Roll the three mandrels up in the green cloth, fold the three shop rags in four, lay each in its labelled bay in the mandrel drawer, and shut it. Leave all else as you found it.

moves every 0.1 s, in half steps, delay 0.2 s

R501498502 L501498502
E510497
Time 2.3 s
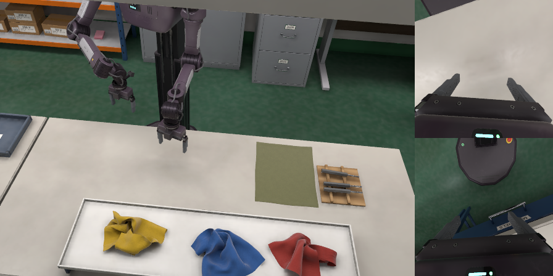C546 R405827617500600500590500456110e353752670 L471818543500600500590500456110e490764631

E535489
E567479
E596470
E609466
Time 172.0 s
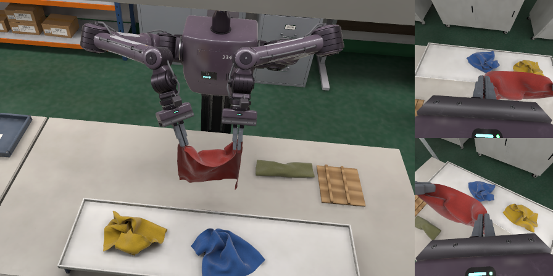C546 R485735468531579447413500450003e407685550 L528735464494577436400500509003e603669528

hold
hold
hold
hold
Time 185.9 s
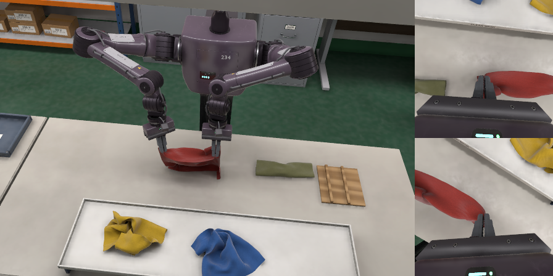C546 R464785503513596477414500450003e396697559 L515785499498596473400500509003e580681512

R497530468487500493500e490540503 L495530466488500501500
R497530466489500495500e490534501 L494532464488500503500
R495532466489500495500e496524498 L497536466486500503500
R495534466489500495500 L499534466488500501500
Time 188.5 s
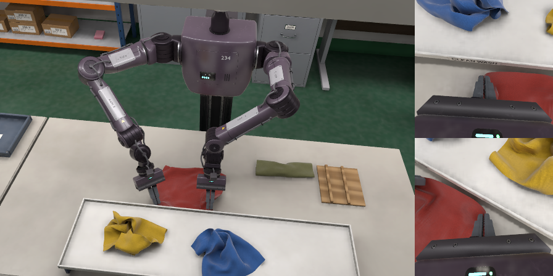C546 R459821469529582451414500450003e397720550 L510821464495582443400500509003e571713503

R507462505 L506462503
R507450507 L509448505
R509440505 L509440507
R509436505 L509438509
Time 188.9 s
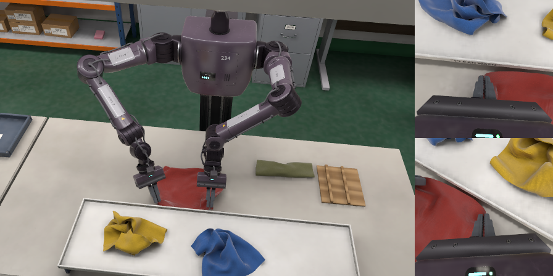C546 R460813469529582450414500450003e396718552 L511813465495582442400500509003e573709503

R509436507 L509436509
R511436505 L509438507e515460509
R511438505 L509438507e515460511
R511438505 L513438505e521464512
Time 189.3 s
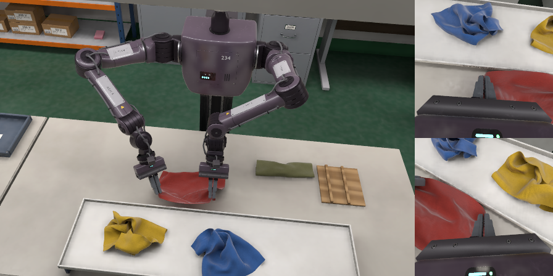C546 R461801470528582450413500450003e394713556 L513801466495582443400500509003e578700505

R511438507 L515438505e523466512
R513436507 L515436505502500500500e523466514
R515438505 L513438505
R514438503502500502500 L512438501502500500500
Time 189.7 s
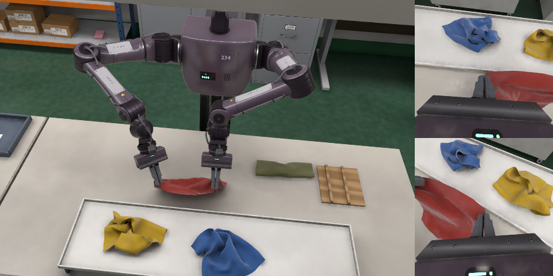C546 R464786471529582450414500450003e394709558 L515786467495582443400500509003e583692508

R514438501 L512438501
R514440503502500502500 L514436501502500500500
R517440504e513468489 L516436502
R518440502502500502500 L516438502502500500500
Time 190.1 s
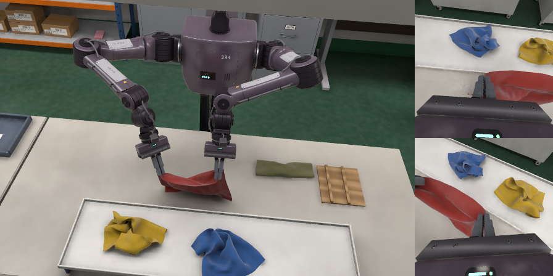C546 R466774471528583451413500450003e395704557 L517774467495583444400500509003e589685512

R516438502502500502500 L516440502504500500500
R514436503502500502500 L516442502
R514436503 L516440502e513466527
R514438503502500502500 L515440505502500500500e508454535
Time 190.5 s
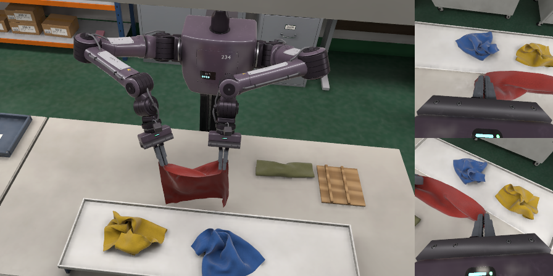C546 R469761472527584453413499450003e397697556 L520760467495584446400500509003e594680516

R513446505 L513444505e503458534
R510458503502500500500 L508456503502498500500e499466528
R506474501 L506474501e496476519
R502490500 L502490500
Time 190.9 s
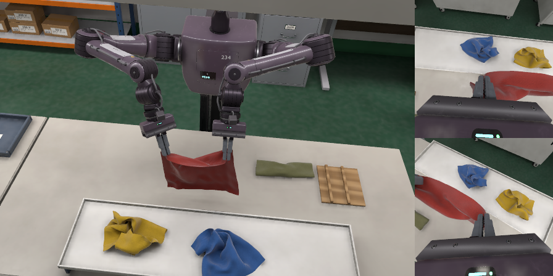C546 R472748472526585454413500450003e400692555 L523748467495584447400500509003e595671524

hold
L502500502
hold
hold
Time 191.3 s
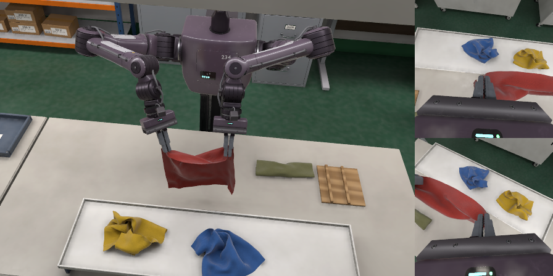C546 R472746472527585454413500450003e400692555 L523746467496585447400500508003e595669525

L502498504
R502498504 L504498504
R502498504 L504498504
hold
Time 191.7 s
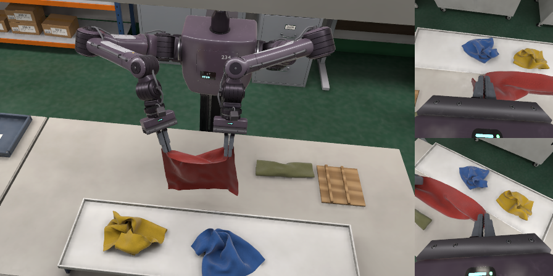C546 R472746472527585454413500450003e400692555 L523746467496585447400500508003e595669525

hold
hold
hold
hold
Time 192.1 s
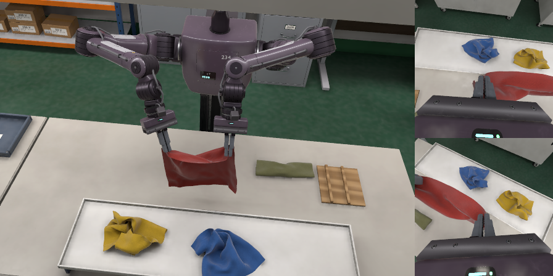C546 R472746472527585454413500450003e400692555 L524746467496585447400500508003e595669525

hold
hold
hold
hold
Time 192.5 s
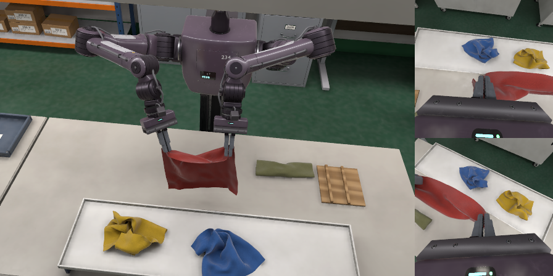C546 R472746472527585454413500450003e400692555 L524746467496585447400500508003e595669525

R502508504500500502500 L500508504
R505518506 L501520506502500500500
R505530506502500502500 L503532506
R501538506504500502500 L504540504504500500500
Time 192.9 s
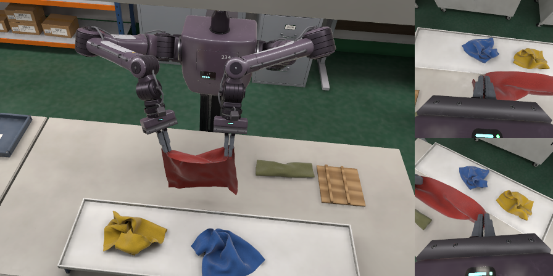C546 R472748472526585454413499450003e400692554 L523748468496585447400500508003e595670524

R501540512 L503542510
R502538518502500502500 L502538516504500500500
R502530524504500504500 L501530526504502500500
R501524528506500503500e502498498 L501526530506500501500
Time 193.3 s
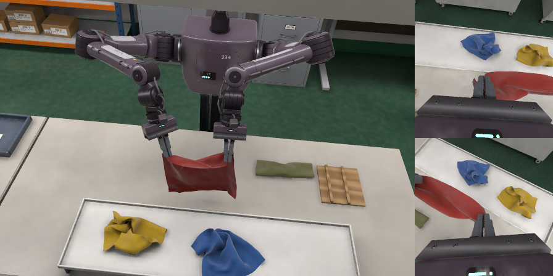C546 R472756474525586456413500450003e399695553 L524756469496586450400500508003e594673521

R503522534506500503500 L502524536506500501500
R504522538504500504500 L504522538508500499500
R502522542506500503500 L504522540508500499500e496502498
R502522542506500503500 L502522540506500499500
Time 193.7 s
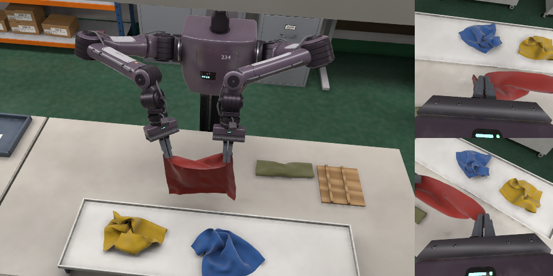C546 R473762480523589460413500450003e399695554 L524762475496588453400500509003e594675520

R504522542506500503500 L504520542506500499500
R506522544506500503500 L504522544508500499500
R504522542506500503500 L504522540508500499500
R502524538506500503500 L504522540508500499500
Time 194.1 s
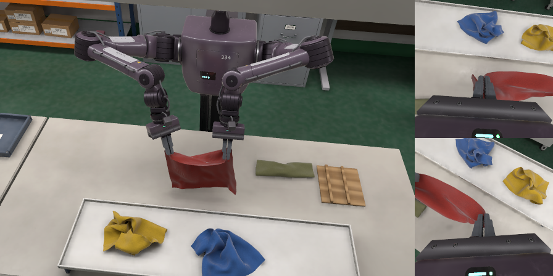C546 R473767489521591464413500450003e398697555 L524767484496591458400500509003e594675519

R504524536506500503500 L502524538508500499500
R506524536506500503500e505496493 L502526538508500499500
R504528536507500505500 L504526536506500499500
R504528536506500503500 L504528536506500499500
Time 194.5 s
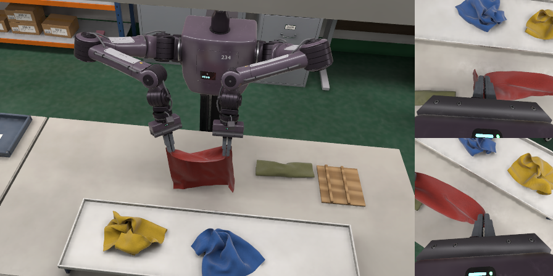C546 R473774498518593469413500450003e398697555 L524774493497593464400500509003e593677518

R504528538506500503500 L506530536506500499500
R504526538504500504500 L506530538506500499500e493508493
R506528536504500504500 L504528538506500501500e491508491
R506528536506500503500 L504528538508500499500e491514489
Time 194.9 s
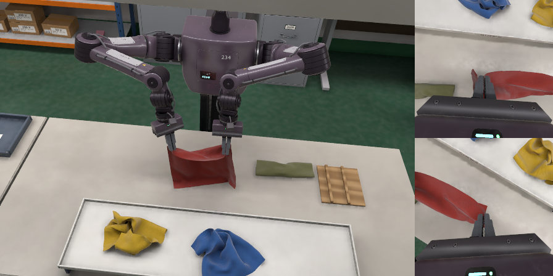C546 R474780506515595473413500450003e398699554 L525780501497595469400500509003e591679516

R506528536506500503500 L503530534508500499500e489516487
R505530534506500503500 L503532534506500499500
R506530536506500503500 L506530536506500499500
R504530538504500504500 L506530536506500499500
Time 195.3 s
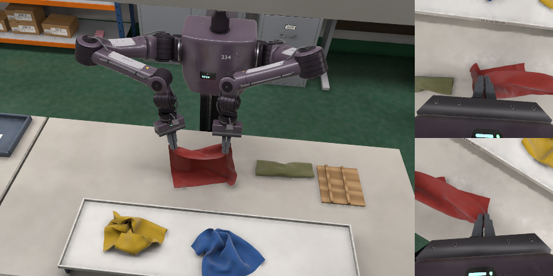C546 R475787513513597477413500450003e399700551 L525787508498596474400500509003e588682513

R504528538504500504500 L504528536506500501500
R504526536506498503500 L504528536506500499500
R503526534506500503500 L506528536506500499500
R503528534504500504500 L505528534506500499500
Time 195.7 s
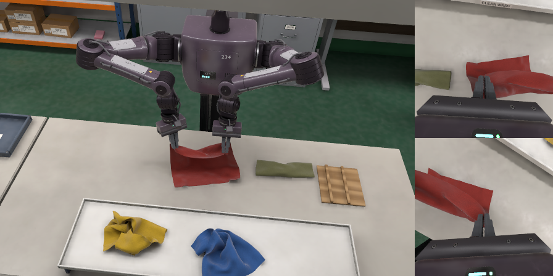C546 R475793520511598481413500450003e400702548 L526793515498598478400500509003e585686510

R505524528504500502500 L505524528506500499500
R506516520504500502500 L504516522
R505508510 L503508512502500500500
L503502506
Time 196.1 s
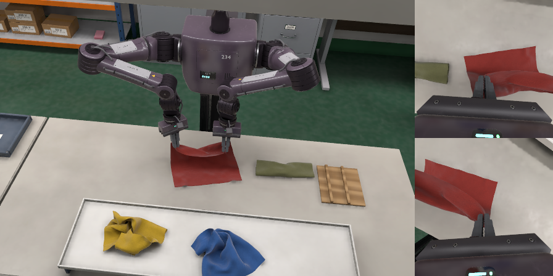C546 R476799526509598485413500450003e402704545 L527799521499598482400500509003e583690508

hold
R500498502
hold
hold
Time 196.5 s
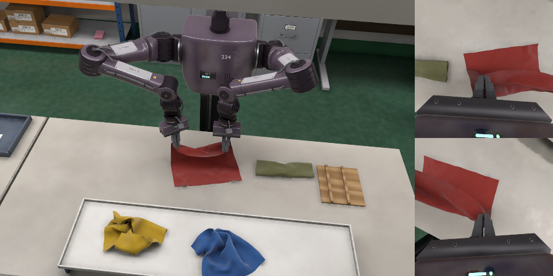C546 R476799527508599485413500450003e402704545 L527800522499598483400500509003e583691508

hold
R502498500 L500500500
hold
hold
hold
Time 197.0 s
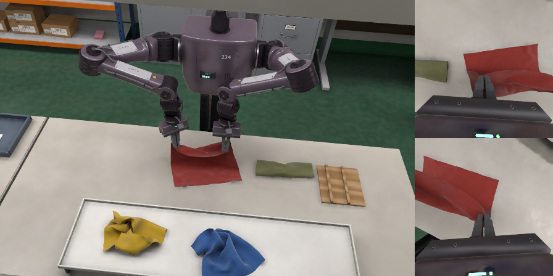C546 R476799526508599485413500450003e402704545 L527800522499598483400500509003e583691508

hold
R504504500498498500500 L504504502
R506510495498496498500 L508510501498498500500
R509516491498496498500 L510516501496494500500
R511520489496494498500 L512522501494492501500
R513524487496492496500e505510491 L512524501494492501500
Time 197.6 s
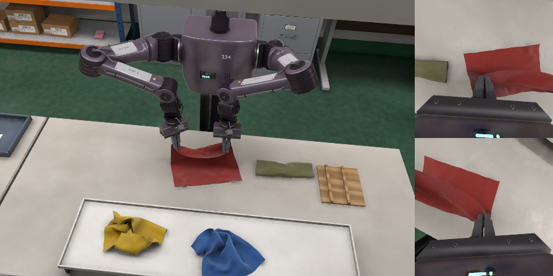C546 R477802525510598484414500448003e403706544 L528802522499598481400500507003e582692508

R511526485496492496500 L512524503494494501500
R511526485494494497500 L510524503494494501500
R513524487494494497500 L510524501494494501500e488512497
R513522485496492496500 L510522497494492501500e490512497
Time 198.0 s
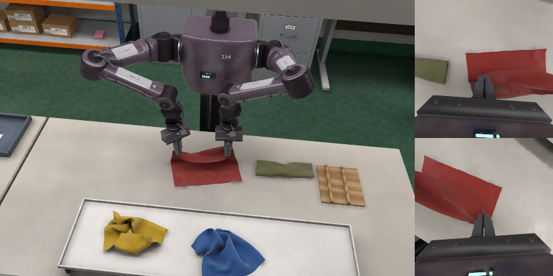C546 R479808521513597481418500443003e403709542 L530808522500597477400500501003e580696506

R510520483496492496500 L510522495494492501500e491516495
R510520481491494495500 L511522493492494499500
R508520481489494493500 L511522491488494499500
R508518481489492491500 L509520487486494499500
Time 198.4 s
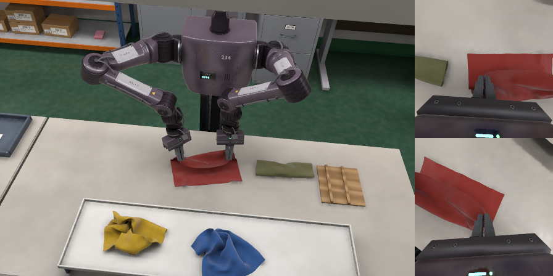C546 R481813517517596478421500439003e403713542 L532813520501596472400500496003e576699505

R508518479489492491500 L509518485486494499500
R508520479491494491500 L507516485486494499500
R508518477489494491500e482532524 L509516485486494499500
R506516477489494491500 L508516483486494499500
